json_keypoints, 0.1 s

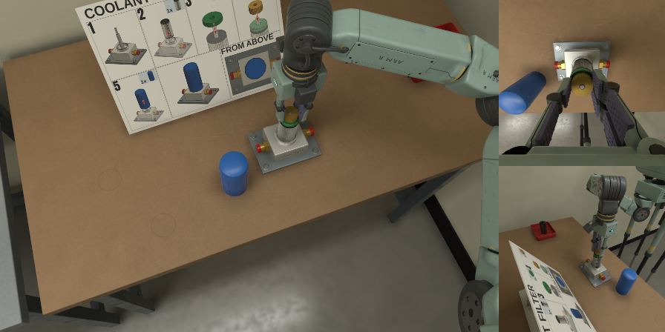R 670 273 159, 0 0 -100, 16 -99 0, 30. Base. Camera 260 433 883, 38 -7 -92, -16 -99 1
{"arm": {"points": [669.7, 272.2, 279.2, 666.1, 297.1, 159.2, 674.3, 247.9, 159.1]}, "base": [0.0, 0.0, 0.000]}

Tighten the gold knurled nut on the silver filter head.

{"arm": {"points": [670.4, 271.0, 279.2, 673.8, 280.9, 159.2, 666.2, 262.2, 159.1]}, "base": [0.1, 0.0, 0.000]}
